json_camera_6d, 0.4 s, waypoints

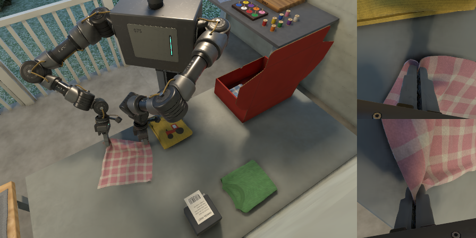R -381 130 1112, 5 93 35, 18 34 -92, 2. L -175 121 1105, 4 70 71, 18 69 -70, 2. Base. Camera 1777, -5 -57 -82
{"right": {"position": [-0.381, 0.130, 1.112], "rotation": [0.983, -0.108, 0.147, 0.176, 0.338, -0.925], "gripper": 0.002}, "left": {"position": [-0.175, 0.121, 1.105], "rotation": [0.983, -0.157, 0.094, 0.177, 0.694, -0.698], "gripper": 0.002}, "base": [0.000, 0.000, 0.000]}

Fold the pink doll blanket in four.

{"right": {"position": [-0.383, 0.121, 1.118], "rotation": [0.983, -0.104, 0.148, 0.178, 0.393, -0.902], "gripper": 0.001}, "left": {"position": [-0.177, 0.112, 1.111], "rotation": [0.983, -0.149, 0.108, 0.183, 0.717, -0.672], "gripper": 0.000}, "base": [0.000, 0.000, 0.000]}
